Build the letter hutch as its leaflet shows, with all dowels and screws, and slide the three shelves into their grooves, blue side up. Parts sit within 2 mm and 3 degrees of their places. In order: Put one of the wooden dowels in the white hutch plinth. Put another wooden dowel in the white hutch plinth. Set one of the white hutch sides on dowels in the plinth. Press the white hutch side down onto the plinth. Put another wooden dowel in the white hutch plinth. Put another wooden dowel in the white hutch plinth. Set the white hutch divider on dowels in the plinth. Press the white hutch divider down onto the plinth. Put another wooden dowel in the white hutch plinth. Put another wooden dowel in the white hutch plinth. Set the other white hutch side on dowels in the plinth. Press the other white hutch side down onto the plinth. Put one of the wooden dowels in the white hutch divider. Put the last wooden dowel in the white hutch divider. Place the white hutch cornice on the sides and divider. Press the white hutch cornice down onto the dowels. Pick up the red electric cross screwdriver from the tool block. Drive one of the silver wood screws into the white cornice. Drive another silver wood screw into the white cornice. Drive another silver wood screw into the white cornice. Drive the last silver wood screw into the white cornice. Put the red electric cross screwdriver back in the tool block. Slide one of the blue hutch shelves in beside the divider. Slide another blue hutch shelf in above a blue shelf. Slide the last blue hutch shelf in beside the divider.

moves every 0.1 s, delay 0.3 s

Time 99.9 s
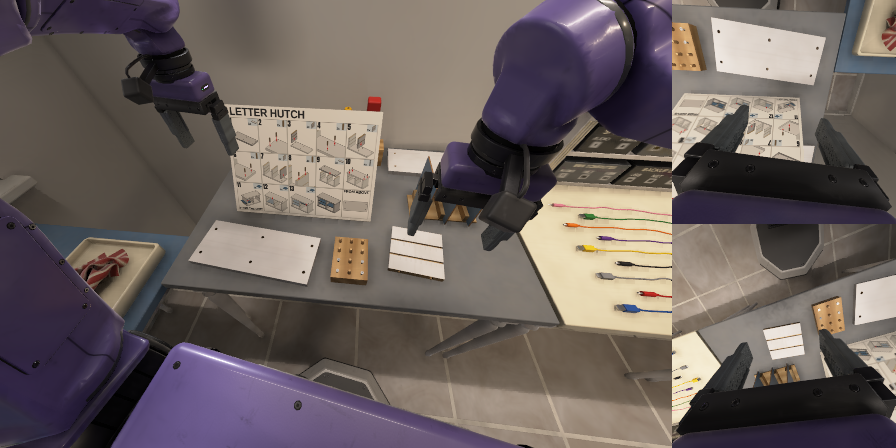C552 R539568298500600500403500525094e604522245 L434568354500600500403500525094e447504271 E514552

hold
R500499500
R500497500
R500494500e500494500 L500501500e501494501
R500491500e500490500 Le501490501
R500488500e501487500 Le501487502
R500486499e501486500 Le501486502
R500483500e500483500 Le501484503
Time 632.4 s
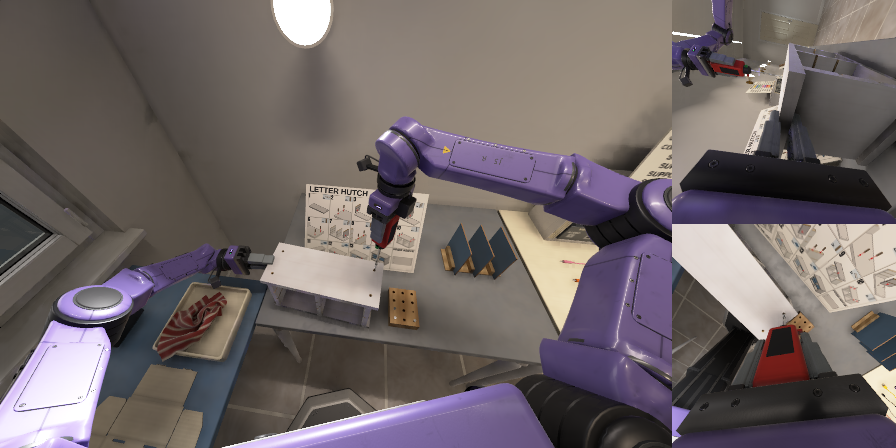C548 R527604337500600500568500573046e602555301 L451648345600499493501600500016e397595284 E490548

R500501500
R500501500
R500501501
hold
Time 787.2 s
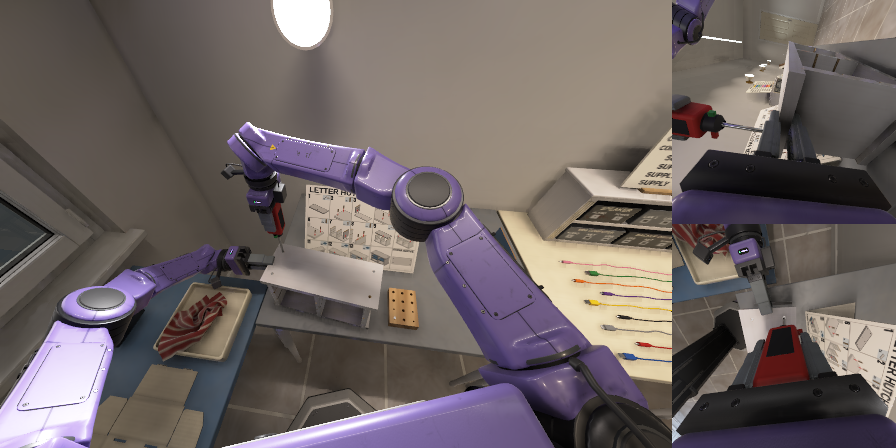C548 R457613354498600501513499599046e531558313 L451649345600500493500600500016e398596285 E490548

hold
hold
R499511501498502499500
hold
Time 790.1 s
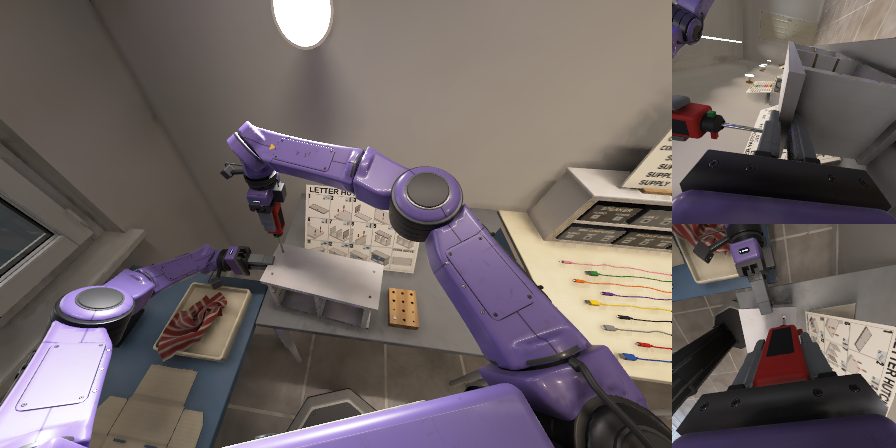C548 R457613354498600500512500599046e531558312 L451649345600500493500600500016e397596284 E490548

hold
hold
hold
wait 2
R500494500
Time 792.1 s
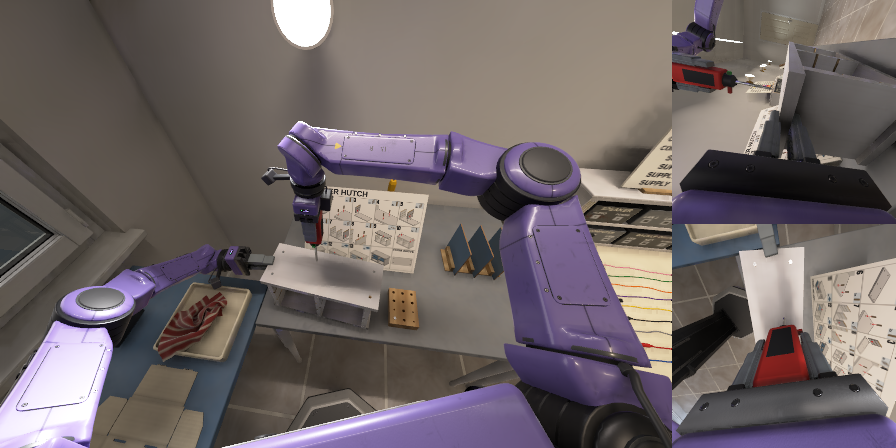C548 R486607340498600501512499599046e567550315 L451649345600499493501600500016e397596284 E490548

R543500480
R543499481
R542499482499500499500
R542499482
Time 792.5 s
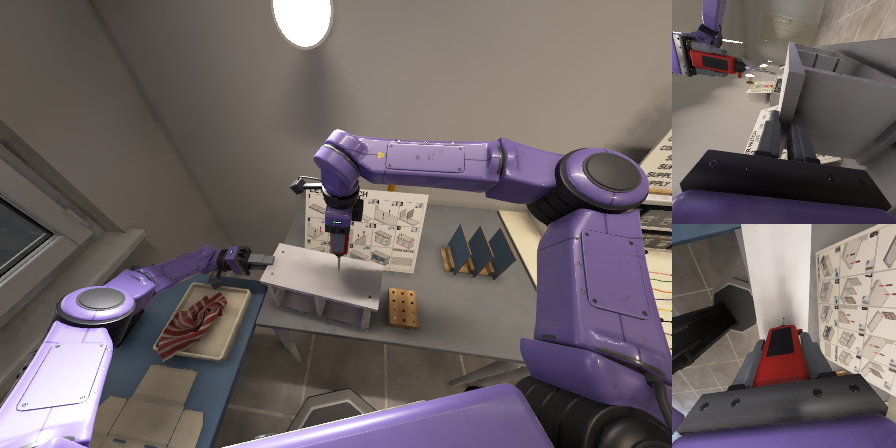C548 R502607332499600501513500599046e584550310 L451649345600499493501600500016e398596284 E490548

R542499481
R542500480
R541500481499501499500
R540502481
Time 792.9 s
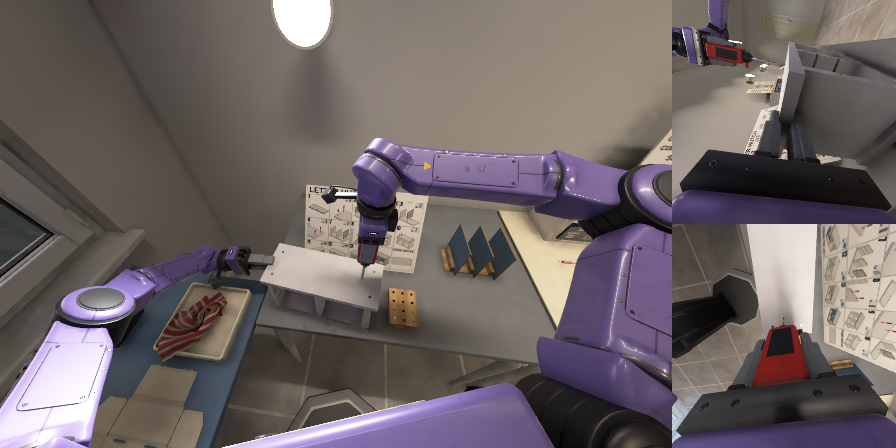C548 R520607325499600500513500599046e603552299 L451649345600499493501600500016e398596284 E490548

R536506483
R528518487
R518530492500500499500
R511539496
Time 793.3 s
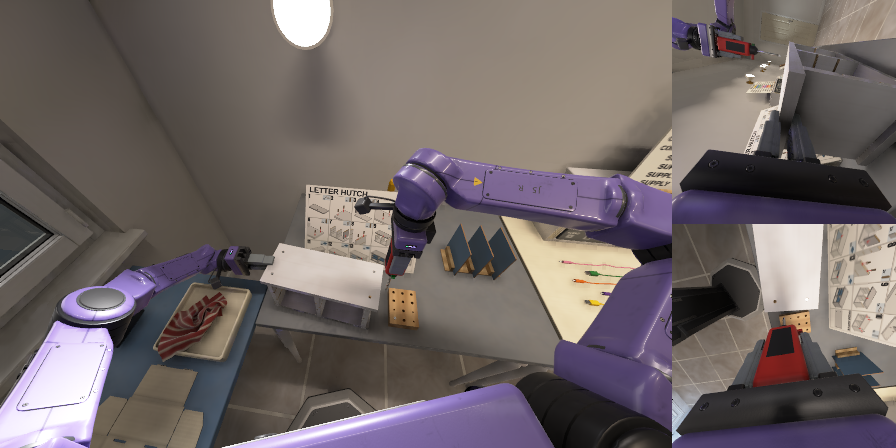C548 R535607317499600500514500599046e615558287 L451649345600499493501600500016e398596284 E490548

R507543498
R507545499
R507545499
R505544500
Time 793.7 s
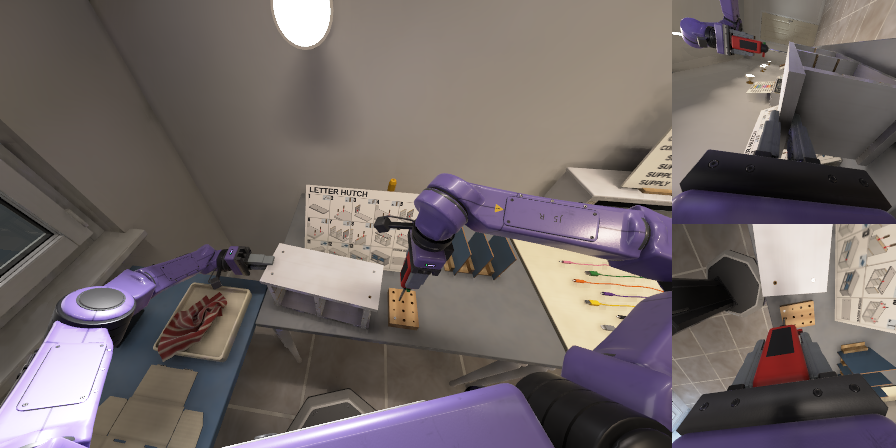C548 R542619314500600500514500599046e620564283 L451649345600499493501600500016e398596284 E490548

R502541500e500514503
R500531500
R500520499
R500509500
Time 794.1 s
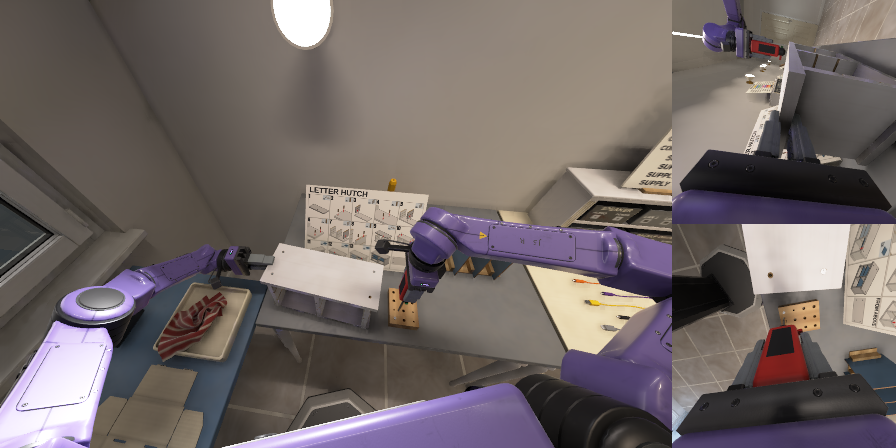C548 R544634314500600500514500599046e621568282 L451649345600499493501600500016e397596284 E490548

hold
R499500500
hold
hold
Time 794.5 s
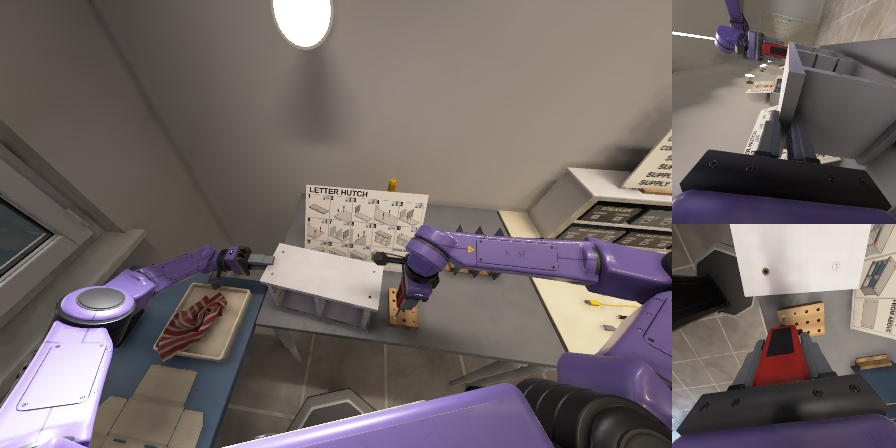C548 R544644314500600500514500599046e620571284 L451649345600499493501600500016e398596284 E490548

hold
R500499500
R500500499
hold
R500500499
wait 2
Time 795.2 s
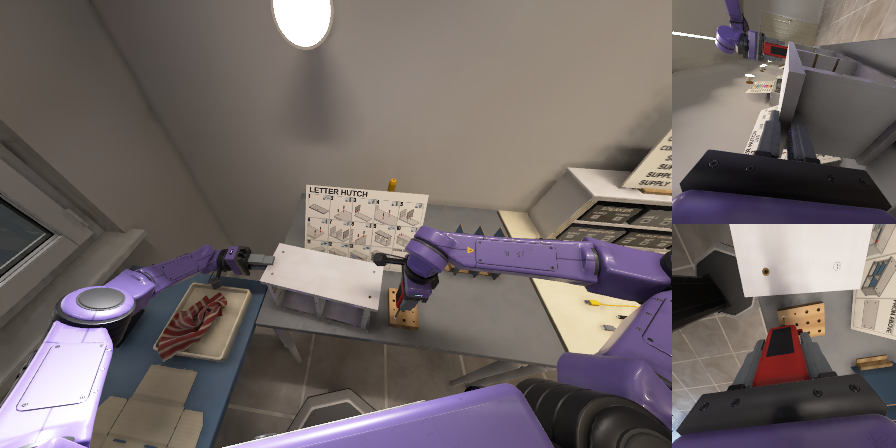C548 R544644314500600500514500599046e620571284 L451649345600499493501600500016e398596284 E490548

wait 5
R500498500
hold
hold
R499498500
hold
hold
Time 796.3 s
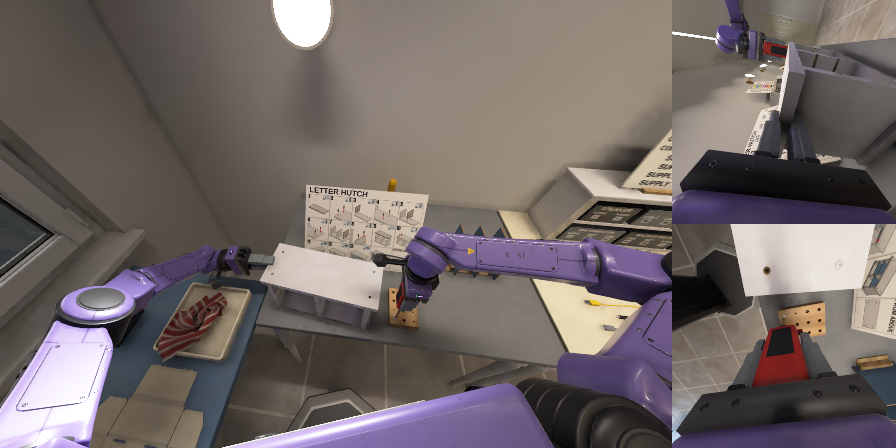C548 R544644314500600500514500599046e620571283 L451649345600499493501600500016e398596284 E490548

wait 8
R500500501
hold
R500501500
R500501500
R500501500
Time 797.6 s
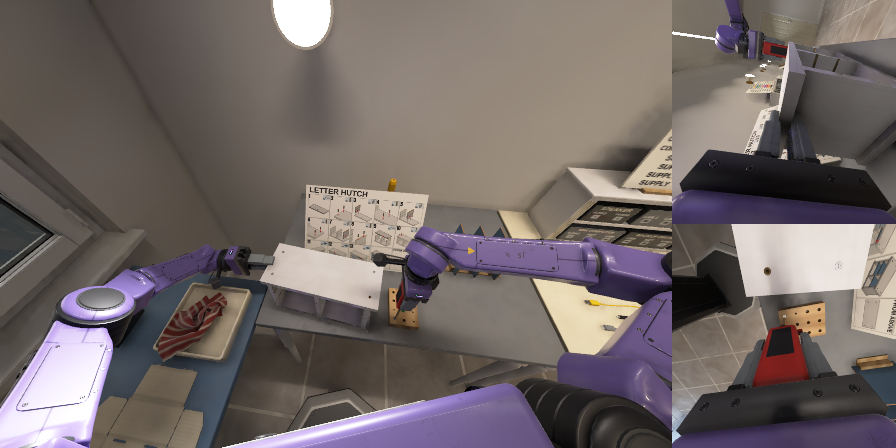C548 R544644314500600500514500599046e620571284 L451649345600499493501600500016e398596284 E490548

R500501500
hold
R499501500
hold
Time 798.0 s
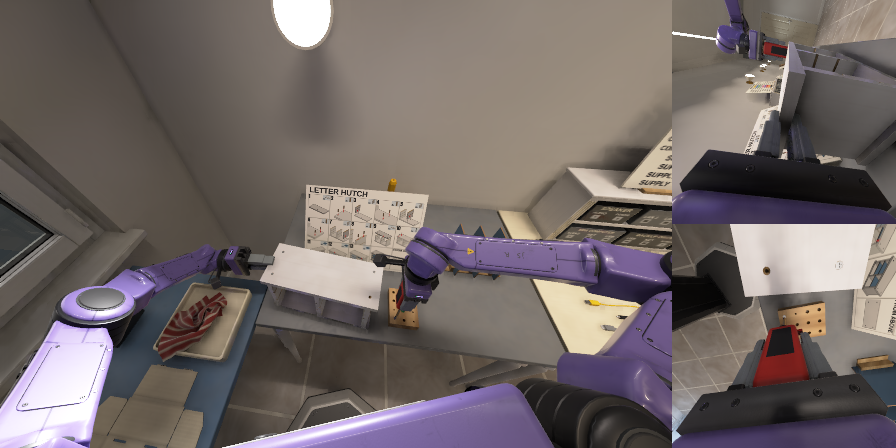C548 R544644314500600500514500599046e620571284 L451649345600499493501600500016e398596284 E490548

R500501500
R500501500
R500501500
hold
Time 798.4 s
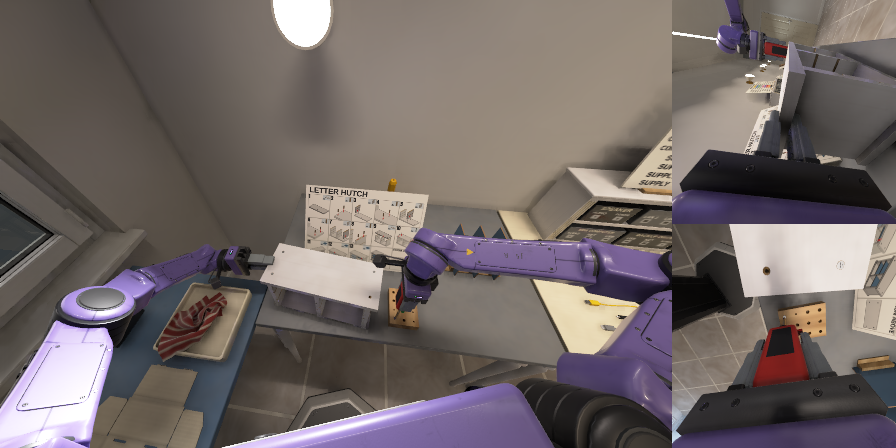C548 R544645314500600500514500599046e620571284 L451649345600499493501600500016e398596284 E490548

R500500501
R500501501
hold
R499501500
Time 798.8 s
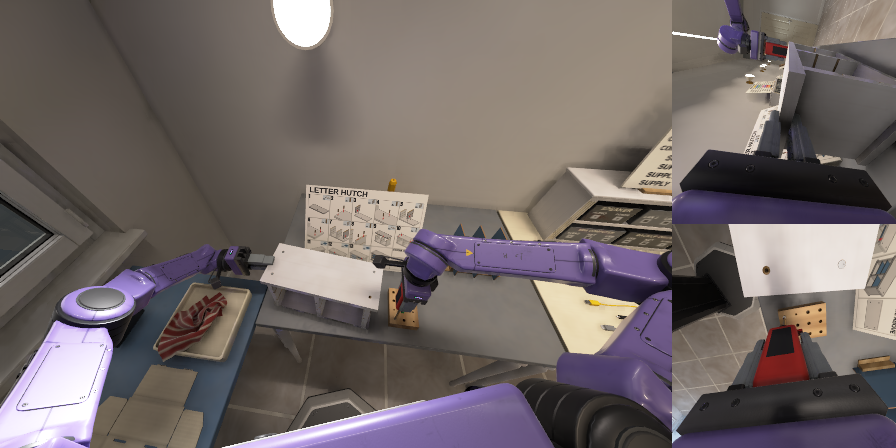C548 R544646314500600500514500599046e620571284 L451649345600499493501600500016e398596284 E490548

hold
R500500500
R500499501
hold
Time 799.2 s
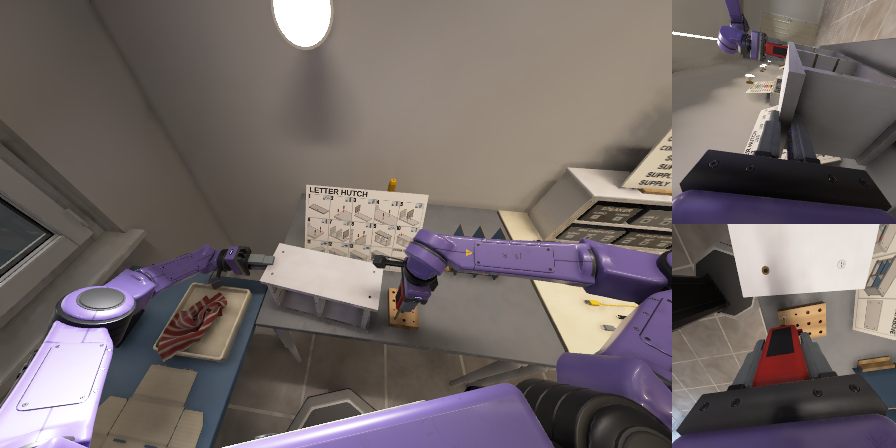C548 R544646314500600500514500599046e620571284 L451649345600499493501600500016e398596284 E490548

hold
R500499500
hold
hold
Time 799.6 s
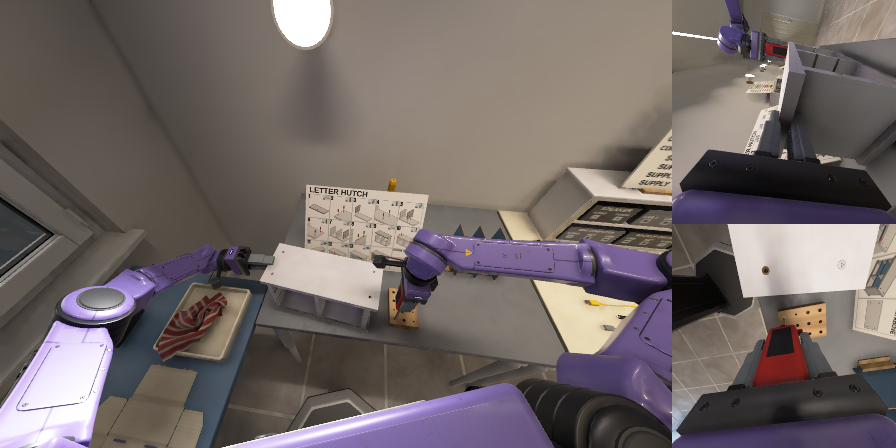C548 R544646314500600500514500599046e620571284 L451649345600499493501600500016e398596284 E490548

hold
R500500500
R500501500
hold
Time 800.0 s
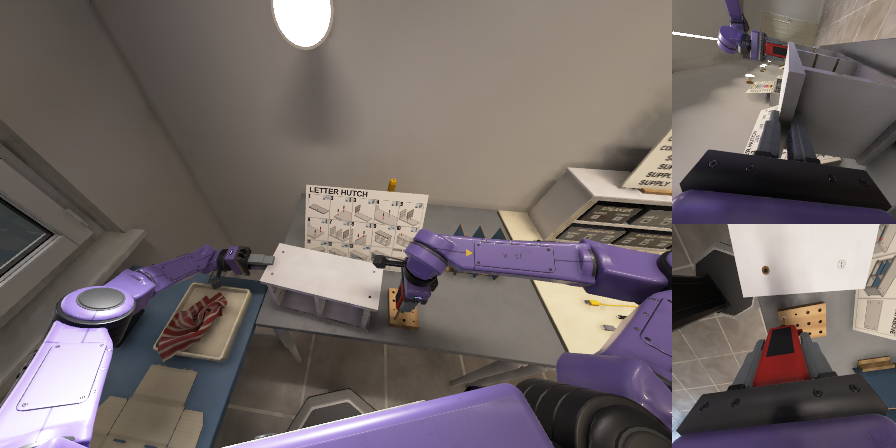C548 R544646314500600500514500599046e620571284 L451649345600499493501600500016e398596284 E490548

hold
hold
hold
hold
R500500500
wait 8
R500499500 L500501500
R500498500
R500497500
R500496501
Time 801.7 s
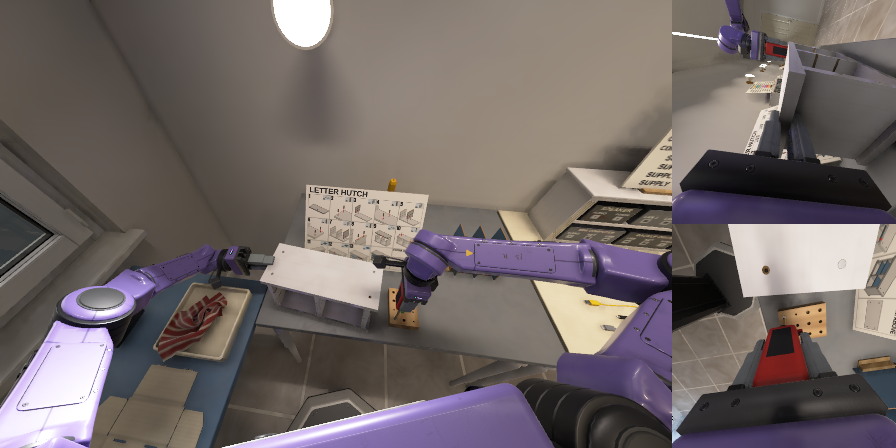C548 R544646314500600500514500599046e620571284 L451649345600499493501600500016e398596284 E490548

hold
hold
hold
hold
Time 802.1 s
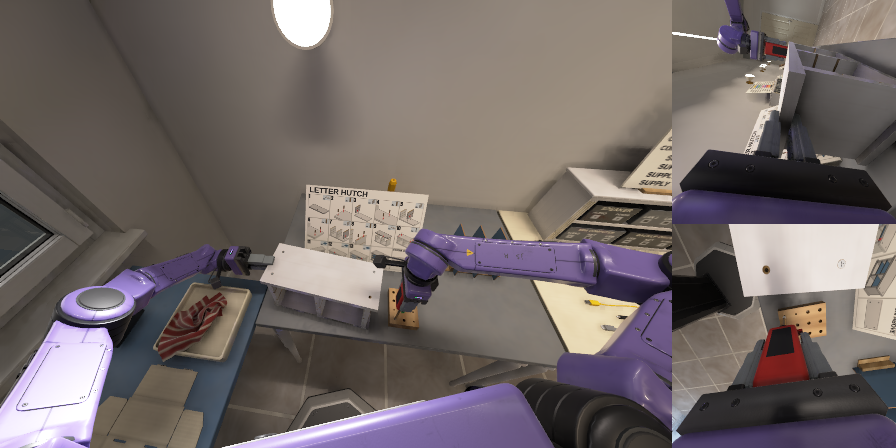C548 R544645314500600500514500599046e620571284 L451649345600499493501600500016e398596284 E490548

hold
hold
hold
hold
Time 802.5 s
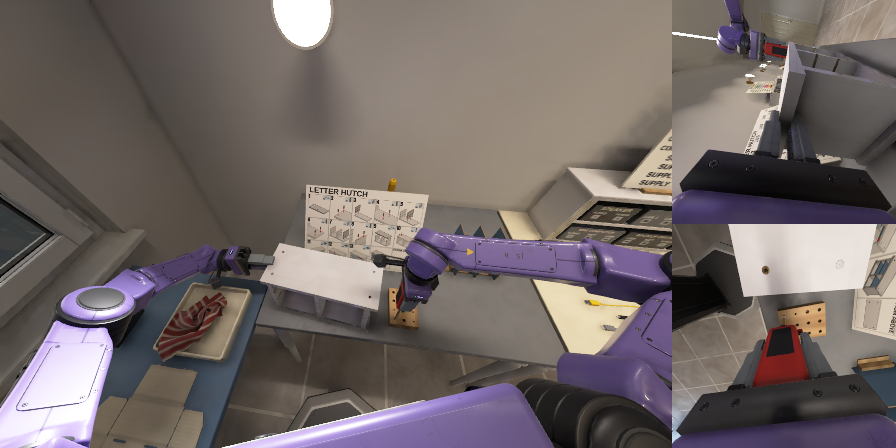C548 R544645314500600500514500599046e620571284 L451649345600499493501600500016e398596284 E490548

hold
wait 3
R499498499
hold
hold
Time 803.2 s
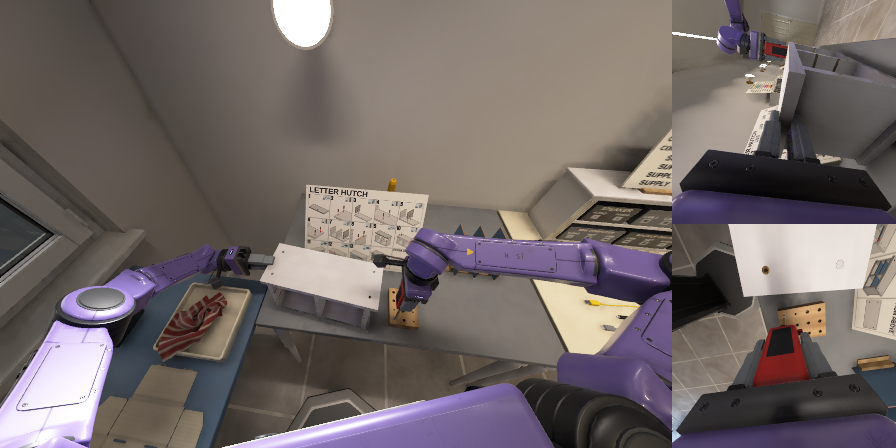C548 R544645314500600500514500599046e620571284 L451649345600499493501600500016e398596284 E490548

hold
hold
hold
hold
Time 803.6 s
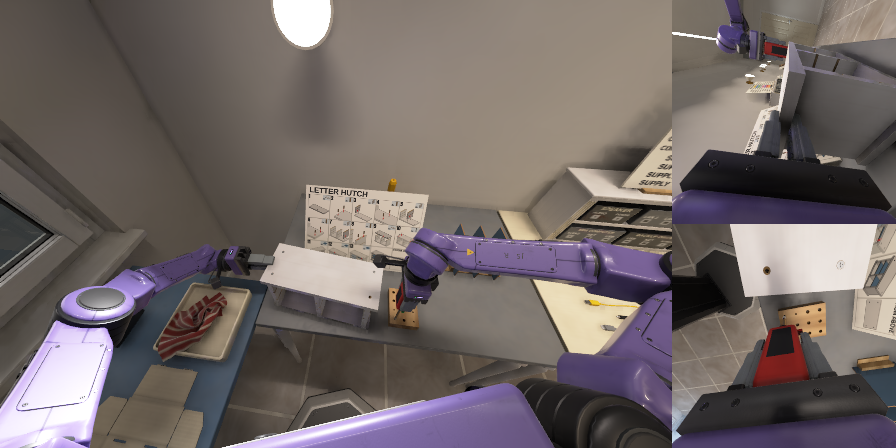C548 R544645313500600500514500599046e620571284 L451649345600499493501600500016e398596284 E490548

hold
hold
hold
R499499501
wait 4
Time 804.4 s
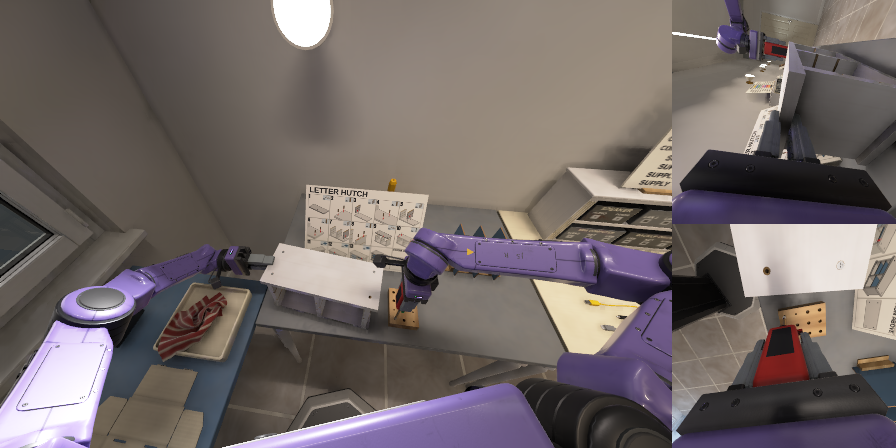C548 R544645314500600500514500599046e620571284 L451649345600499492501600500016e398596284 E490548

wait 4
R501499500500500501500
hold
R503499500500500502500
hold
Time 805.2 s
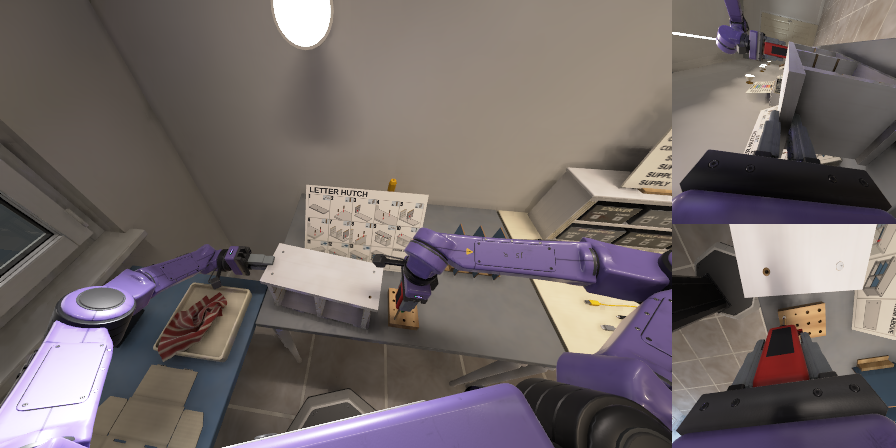C548 R544645314500600500514500599046e620571284 L451649345600499492501600500016e398596284 E490548

hold
hold
R499499501
hold
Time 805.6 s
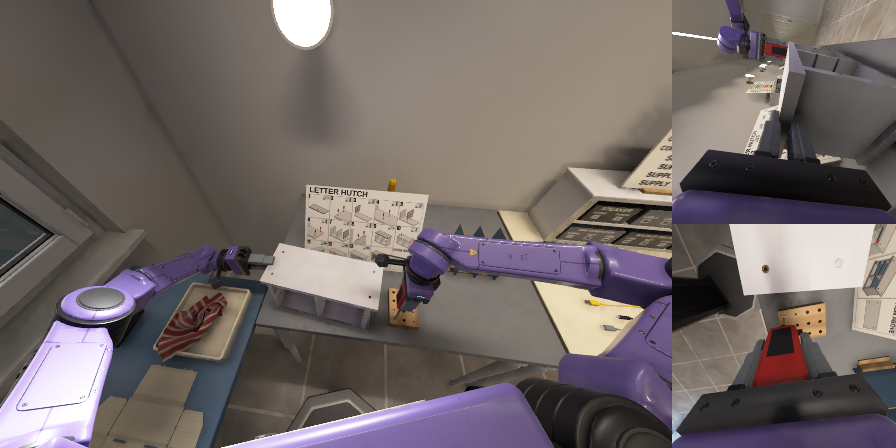C548 R545645314498600500514500599046e621572282 L451649345600499492501600500016e398596284 E490548

hold
hold
hold
hold
hold
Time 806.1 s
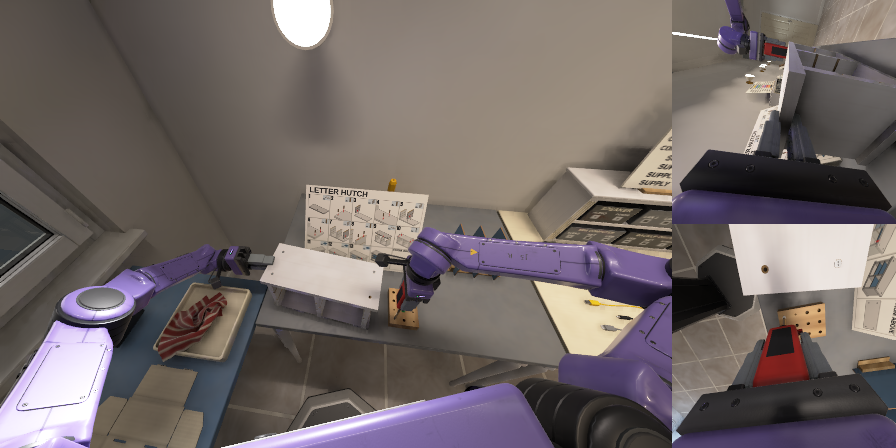C548 R545645314498600500514500599046e621572282 L451649345600500492500600500016e398596284 E490548

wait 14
R500499500
hold
hold
R500499500
hold
hold
hold
hold
R500500500
R500501500
hold
R500501500
hold
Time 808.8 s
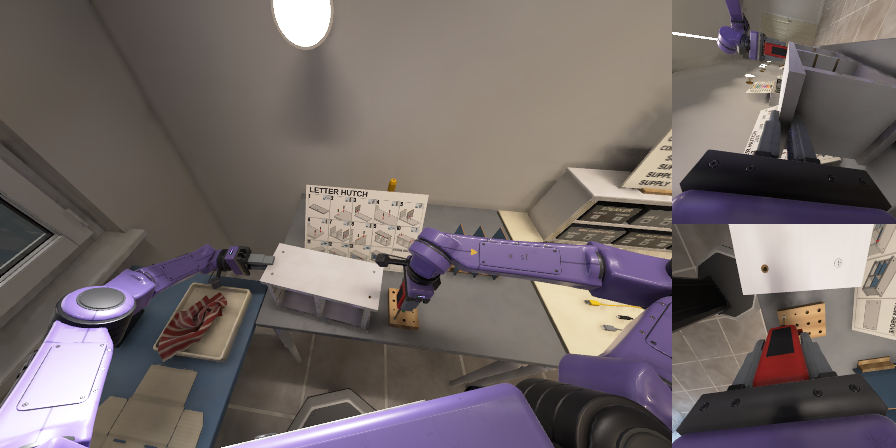C548 R545645314498600500514500599046e621572282 L451649345600499492500600500016e398596284 E490548

R500501500
hold
R500501500
hold
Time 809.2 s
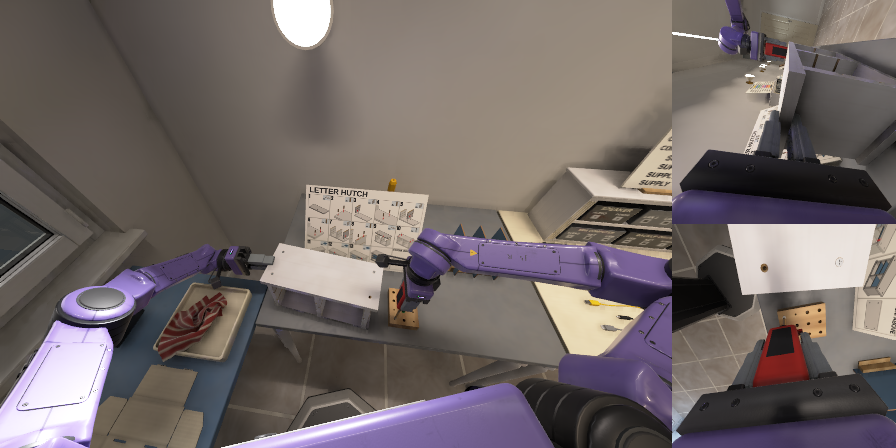C548 R545646314498600500514500599046e621572282 L451649345600500492500600500016e398596284 E490548

hold
hold
R500499500
hold
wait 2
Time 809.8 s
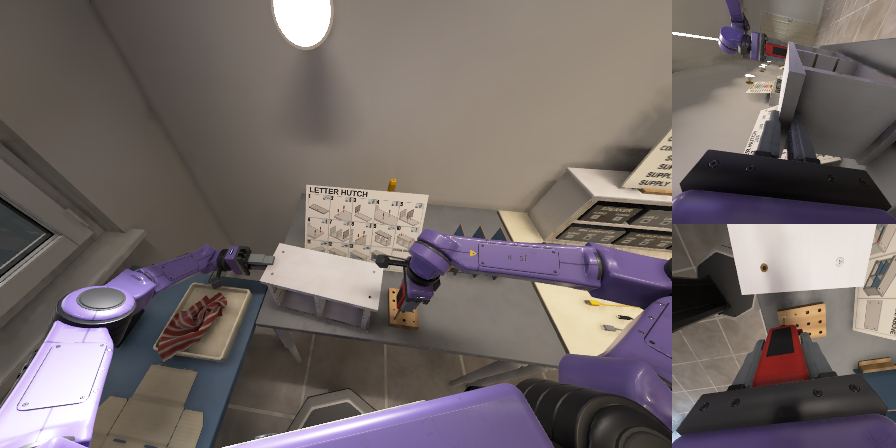C548 R545646314498600500514500599046e621572282 L451649345600500492500600500016e398596284 E490548

hold
hold
R500500500
R500501500
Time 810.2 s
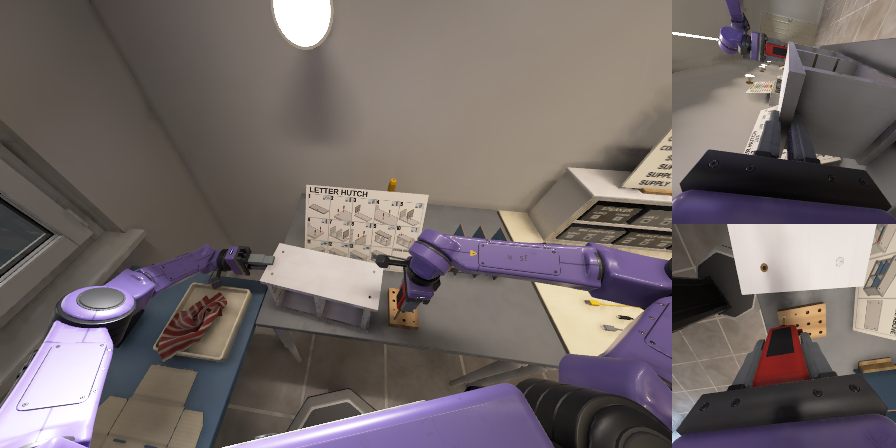C548 R545646314498600500514500599046e621572282 L451649345600500492500600500016e398596284 E490548

R500502500
hold
hold
R500501500
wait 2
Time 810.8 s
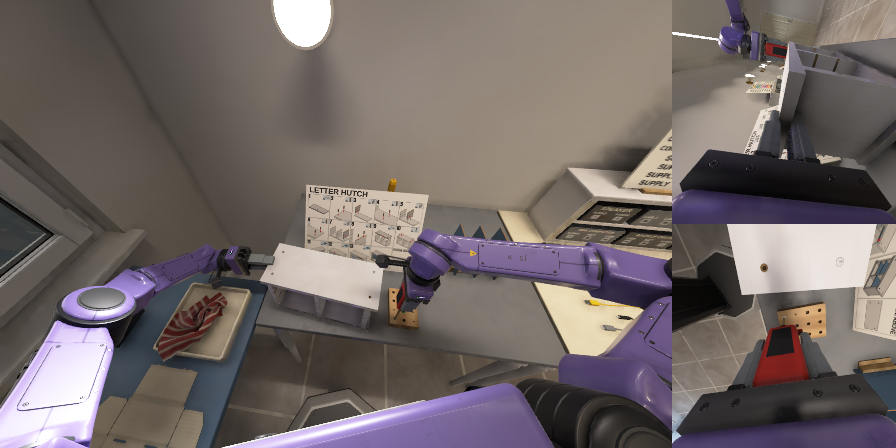C548 R545646314498600500514500599046e621572282 L451649345600500492500600500016e398596284 E490548

hold
hold
hold
hold
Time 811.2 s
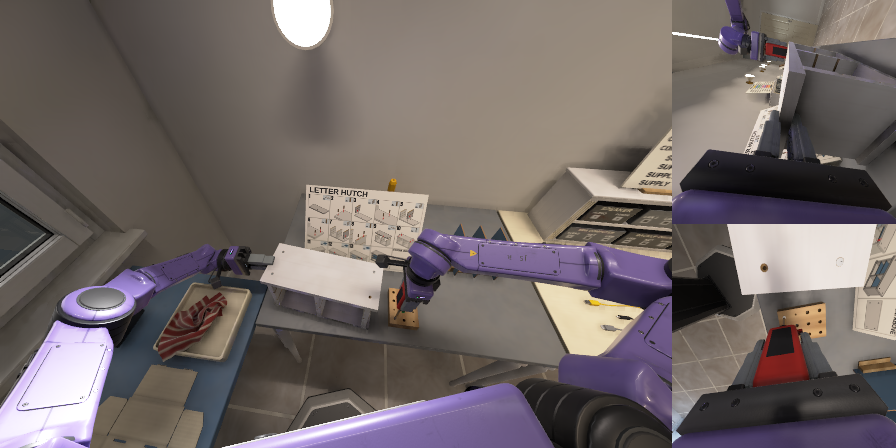C548 R545646314498600500514500599046e621572282 L451649345600500492500600500016e398596284 E490548

hold
hold
hold
hold
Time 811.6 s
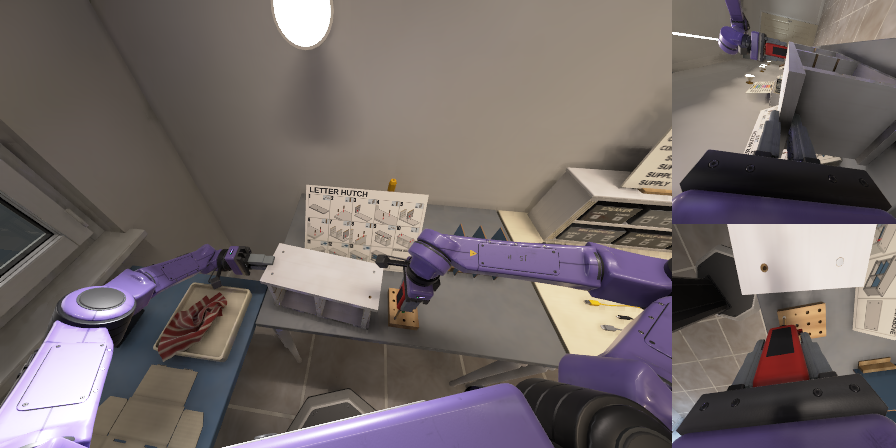C548 R545646314498600500514500599046e621572282 L451649345600500492500600500016e398596284 E490548

hold
hold
hold
hold
